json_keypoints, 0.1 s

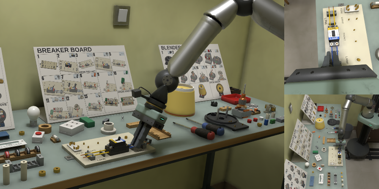R 659 36 34, 34 30 -89, 65 -76 0, 8. Camera 602 1122 500, 5 -96 -27, -99 -7 9
{"arm": {"points": [617.7, 0.6, 140.8, 650.0, 47.0, 34.0, 668.1, 25.9, 33.9]}}

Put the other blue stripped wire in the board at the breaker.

{"arm": {"points": [617.7, -0.6, 140.6, 646.9, 49.5, 33.9, 671.3, 21.0, 33.8]}}
